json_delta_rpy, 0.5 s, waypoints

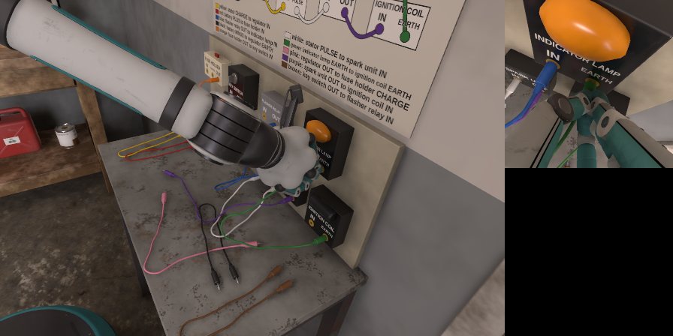R 631 -470 215, 80 -5 -60, -41 -78 -48, 3, tips 0 -5 148, 7 2 150, -1 8 150, -12 11 147, -13 -7 147. Base. Camera 216 -711 553, 59 55 -59, 71 -71 5

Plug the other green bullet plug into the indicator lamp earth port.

{"arm": {"position": {"x": 7.8, "y": -2.8, "z": 0.9}, "rotation": {"roll": -0.1, "pitch": -0.4, "yaw": -0.2}, "grip": 0.00, "thumb": {"thumb_x": 0.0, "thumb_y": 11.3, "thumb_z": -6.5}, "index": {"index_x": -18.9, "index_y": 1.7, "index_z": -9.9}, "middle": {"middle_x": -6.4, "middle_y": -19.1, "middle_z": -10.0}, "ring": {"ring_x": 11.5, "ring_y": -10.5, "ring_z": -7.9}, "little": {"little_x": 13.2, "little_y": 7.1, "little_z": -7.7}}, "base": {"forward": -0.1, "left": 0.0, "turn_left": 0.0}}
